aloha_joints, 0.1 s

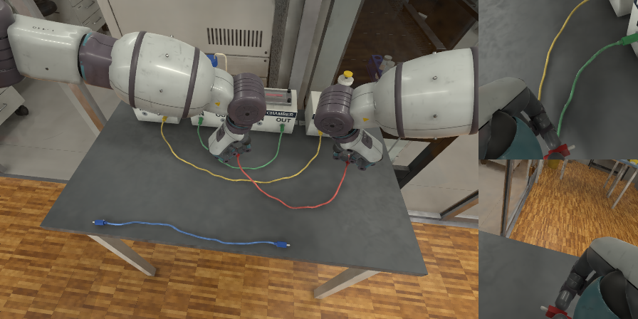R joints 117 40 -126 112 -107 92 2, 620 -265 59, 20 2 -98, -24 -97 -7, 0, tips 24 43 134, 27 69 136, 9 56 78. L joints 108 33 -111 112 -102 82 10, 609 66 57, 22 -38 -90, 25 -87 43, 0, tips 24 -45 133, 27 -70 136, 9 -56 79. Torso joints 514. Base. Head 7 53. Camera 165 8 627, 60 7 -80, 12 -99 0
[1.884, 0.578, -1.944, 1.952, -1.783, 1.440, 0.178, 0.00, 0.024, -0.045, 0.133, 0.027, -0.070, 0.136, 0.009, -0.056, 0.079, 2.036, 0.701, -2.201, 1.953, -1.862, 1.604, 0.038, 0.00, 0.024, 0.043, 0.134, 0.027, 0.069, 0.136, 0.009, 0.056, 0.078, 0.514, 0.000, 0.000, 0.000, 0.122, 0.926]

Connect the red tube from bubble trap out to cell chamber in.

[1.877, 0.560, -1.941, 1.918, -1.818, 1.403, 0.098, 0.00, 0.025, -0.054, 0.130, 0.029, -0.059, 0.130, 0.009, -0.056, 0.079, 2.048, 0.704, -2.222, 1.935, -1.909, 1.564, -0.044, 0.00, 0.024, 0.047, 0.132, 0.028, 0.064, 0.133, 0.009, 0.056, 0.078, 0.514, 0.000, 0.000, 0.000, 0.123, 0.925]
